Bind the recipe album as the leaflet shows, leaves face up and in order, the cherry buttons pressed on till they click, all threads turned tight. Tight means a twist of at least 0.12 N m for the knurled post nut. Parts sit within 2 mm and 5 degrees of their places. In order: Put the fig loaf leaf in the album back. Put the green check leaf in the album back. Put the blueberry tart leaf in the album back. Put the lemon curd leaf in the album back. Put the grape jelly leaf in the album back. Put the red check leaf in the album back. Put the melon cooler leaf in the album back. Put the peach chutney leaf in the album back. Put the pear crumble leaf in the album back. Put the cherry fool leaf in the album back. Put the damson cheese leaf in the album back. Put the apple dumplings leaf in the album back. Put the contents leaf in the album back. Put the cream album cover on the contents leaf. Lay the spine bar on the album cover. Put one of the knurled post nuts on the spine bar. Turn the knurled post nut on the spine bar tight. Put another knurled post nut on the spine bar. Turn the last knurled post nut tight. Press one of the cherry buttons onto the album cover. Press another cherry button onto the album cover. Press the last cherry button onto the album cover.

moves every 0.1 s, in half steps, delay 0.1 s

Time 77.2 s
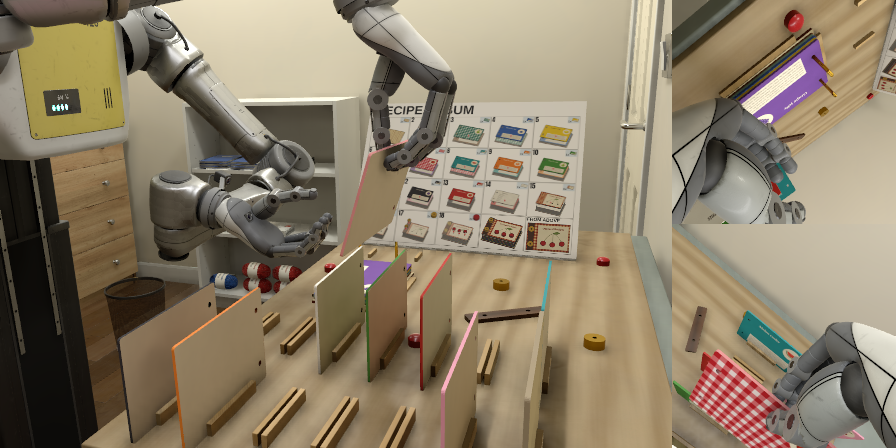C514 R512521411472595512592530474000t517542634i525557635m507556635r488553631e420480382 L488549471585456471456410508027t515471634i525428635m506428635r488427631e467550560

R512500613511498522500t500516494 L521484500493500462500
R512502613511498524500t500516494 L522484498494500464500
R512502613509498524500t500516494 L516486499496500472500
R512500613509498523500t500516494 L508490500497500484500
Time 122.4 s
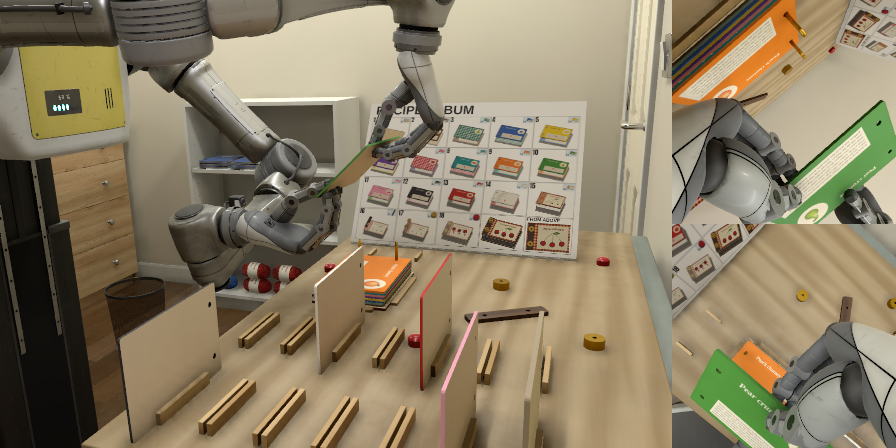C514 R513527473434570526569571486000t517542634i525557635m507555635r488552631e449482422 L493543470567430475431429515000t517458634i525442636m507444634r489446632e469549560

Rt500501500i500499500m500499500r500499500 Lt501485494
Rt500499500i500501500m500501500r500501500 Lt501484494r500502499
Lt501484494
R505490488499500498500t500500499i500501500m500501500r500502500 Lt501484494
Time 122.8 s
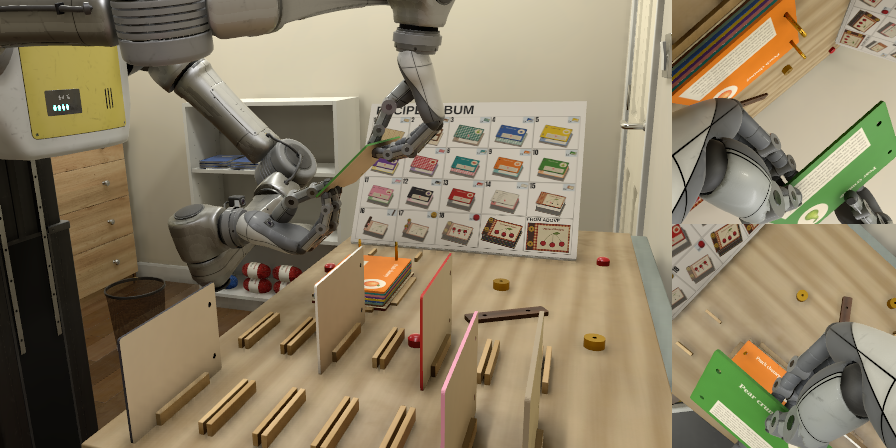C514 R513527473434570526569571486001t517540634i525558635m507556635r488553631e449482422 L493543470567430475431429515000t517458634i525443636m507445635r489447631e469549560

R526472461498500492500t500499500i500501500m500501500r500502500 Lt501484494
R533466428494500487500t499496500i500505500m500504500r500505500e497468490 L496502499502500506500t501484494
R522484402493502481500t499491500i500508500m500511500r500508500 L491512496506502519500t501484494
R505506386491502477500t498490500i500510500m500513500r500513500 L485520492508502529500t501484494
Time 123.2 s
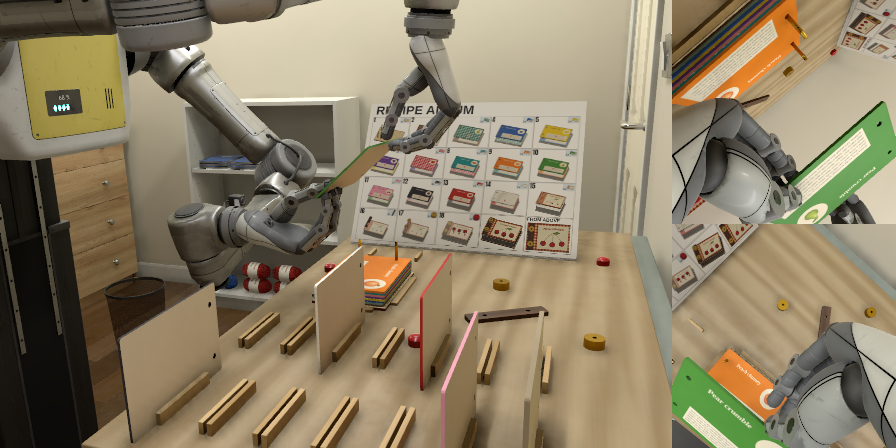C514 R518523465437574525572567485004t517538634i525560635m507557635r488556631e449478421 L493544470568431475432428515000t517458634i525443636m507445635r489447631e468549560

R497514382491502476500t499494500m500510500r500509500 L483520490512502534500t501484494
R495514383491500476500t500499500i500504500r500509500 L483520490512502534500t501484494
R496516385489500478500 L486522494512504534500t501484494
R498516386489500478500e453510437 L486522494512502534500t501484494m499503498e491504496
